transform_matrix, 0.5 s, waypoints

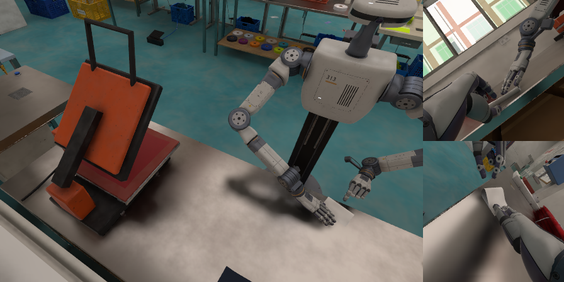R 434 91 720, 17 17 -97, -9 98 16, 30, tips 55 104 75, 26 145 95, 5 154 101, -17 145 97, -40 123 85. L 308 213 778, 74 -18 -64, -62 16 -77, 8, tips 15 -30 124, 15 -63 126, 6 -44 74, -10 -40 67, -22 -39 59. Base. Camera 1077 -57 1712, -60 -33 -73, -50 87 2
right matrix: -0.982 -0.086 0.166 0.434 -0.057 0.984 0.171 0.091 -0.178 0.159 -0.971 0.720; gripper: 0.030; thumb: 0.055 0.104 0.075; index: 0.026 0.145 0.095; middle: 0.005 0.154 0.101; ring: -0.017 0.145 0.097; little: -0.040 0.123 0.085
left matrix: -0.244 -0.622 0.744 0.308 -0.970 0.160 -0.184 0.213 -0.005 -0.767 -0.642 0.778; gripper: 0.008; thumb: 0.015 -0.030 0.124; index: 0.015 -0.063 0.126; middle: 0.006 -0.044 0.074; ring: -0.010 -0.040 0.067; little: -0.022 -0.039 0.059
base: 0.000 0.000 0.000

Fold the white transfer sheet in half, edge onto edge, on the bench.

right matrix: -0.982 -0.086 0.168 0.435 -0.058 0.985 0.164 0.091 -0.179 0.151 -0.972 0.719; gripper: 0.028; index: 0.027 0.142 0.099; middle: 0.004 0.153 0.102; ring: -0.018 0.145 0.097
left matrix: -0.244 -0.622 0.744 0.321 -0.970 0.160 -0.184 0.210 -0.005 -0.767 -0.642 0.778; middle: 0.006 -0.044 0.075; ring: -0.010 -0.041 0.066; little: -0.021 -0.039 0.059
